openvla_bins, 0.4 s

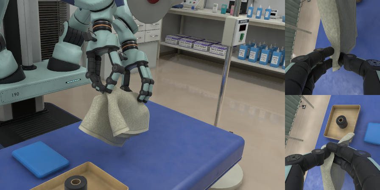R -114 -21 878, 7 97 -22, -84 17 52, 0, tips 0 -15 174, 15 -5 173, -15 8 176. L -7 8 1041, 21 95 -23, -82 30 49, 4, tips 0 21 174, 15 -5 178, -15 -6 179. Camera 569, 7 -93 -36

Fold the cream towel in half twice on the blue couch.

113 101 123 86 97 143 0 128 128 128 128 127 128 128 128 128 89 131 127 111 103 167 0 128 127 127 128 128 128 128 128 128
